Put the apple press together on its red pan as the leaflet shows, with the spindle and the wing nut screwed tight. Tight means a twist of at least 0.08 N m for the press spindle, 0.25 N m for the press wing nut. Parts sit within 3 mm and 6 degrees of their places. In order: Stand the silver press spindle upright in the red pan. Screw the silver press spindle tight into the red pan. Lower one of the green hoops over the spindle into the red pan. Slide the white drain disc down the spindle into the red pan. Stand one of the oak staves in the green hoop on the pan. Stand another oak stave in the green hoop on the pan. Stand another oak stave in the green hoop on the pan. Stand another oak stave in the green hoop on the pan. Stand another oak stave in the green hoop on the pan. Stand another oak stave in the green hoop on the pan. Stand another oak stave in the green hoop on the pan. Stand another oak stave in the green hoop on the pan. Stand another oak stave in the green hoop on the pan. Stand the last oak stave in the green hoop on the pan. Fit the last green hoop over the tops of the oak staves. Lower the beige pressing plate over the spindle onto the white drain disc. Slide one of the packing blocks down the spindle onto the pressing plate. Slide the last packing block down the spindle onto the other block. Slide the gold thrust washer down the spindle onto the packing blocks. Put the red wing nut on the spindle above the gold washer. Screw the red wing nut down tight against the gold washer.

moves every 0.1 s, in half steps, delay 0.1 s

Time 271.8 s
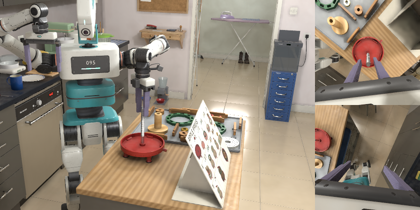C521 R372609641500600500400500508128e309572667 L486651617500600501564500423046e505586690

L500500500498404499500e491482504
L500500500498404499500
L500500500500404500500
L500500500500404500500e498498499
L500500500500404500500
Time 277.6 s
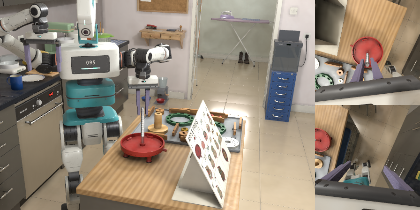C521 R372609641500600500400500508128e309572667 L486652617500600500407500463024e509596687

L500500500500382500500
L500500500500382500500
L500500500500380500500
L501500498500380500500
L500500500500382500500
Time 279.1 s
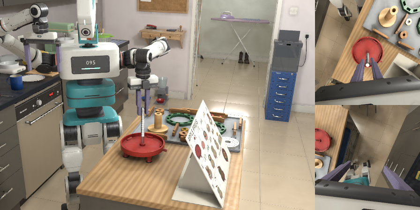C521 R372609641500600500400500508128e309572667 L486652617500600500589500546024e506588689

L500498500500380500500
L500500500501380498500e487482502
L500500500501382498500
L500500500500382500500
L500500500500382500500
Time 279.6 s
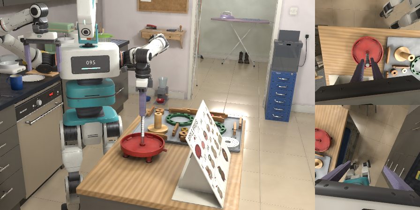C521 R372609641500600500400500508128e309572667 L486652617500600500486500599024e503584690

L500500500500390500476
L500500500500430500500
hold
L500500500500496500500
hold
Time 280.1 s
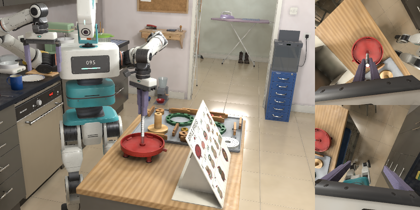C521 R372609641500600500400500508128e309572667 L486652617500600500429500571015e502582690

hold
L500500500500550500500
L500500500500600500500
L500500500500618500500e505510498
L500500500500618500500
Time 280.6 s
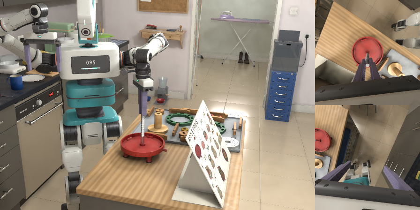C521 R372609641500600500400500508128e309572667 L486652617500600500469500595015e503583690

L500500500500618500500
L500500500500620500500
L500500500500620500500
L500500500502618501500
L500500500502618501500
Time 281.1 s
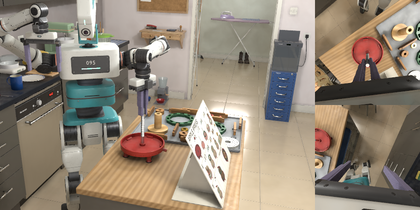C521 R372609641500600500400500508128e309572667 L486652617500600500580500561015e506588689

L500500500500618500500e504508497
L500500500500618500500
L500500500500620500500
L498500499500620500500
L498500499500618500500
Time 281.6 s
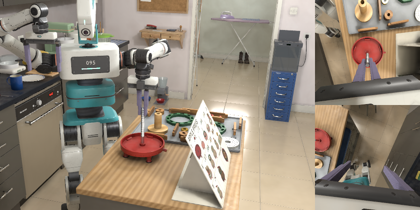C521 R372609641500600500400500508128e309572667 L486652617500600500594500465015e507590689

L498500499500618500500
L498500499502620501500e500504500
L500500500502620501500
L498500499500618500500
L498500499500618500500
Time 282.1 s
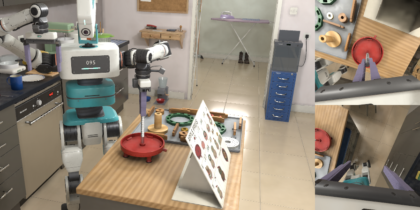C521 R372609641500600500400500508128e309572667 L486652617500600500509500400015e508593688

L498500499500618500500
L500500500500618500500
L500500500500620500500
L498500499500620500500
L500500500500610500515e499502497
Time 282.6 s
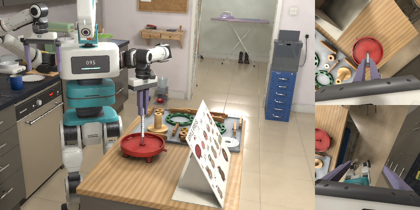C521 R372609641500600500400500508128e309572667 L486652617500600500415500448015e509596687

L500498500500568500509
L500498500500524500500
L500500500
hold
hold
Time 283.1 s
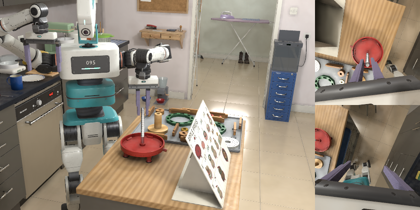C521 R372609641500600500400500508128e309572667 L486652617500600500401500487024e509596687

hold
hold
L500500500500452500500
L500500500500402500500
L500500500500382500500
L500500500500382500500
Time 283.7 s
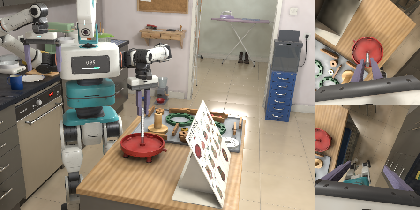C521 R372609641500600500400500508128e309572667 L486652617500600500417500444024e509596687

L500500500500382500500e496486503
L500500500500380500500
L500498500500380500500
L500500500500382500500
L500500500500382500500
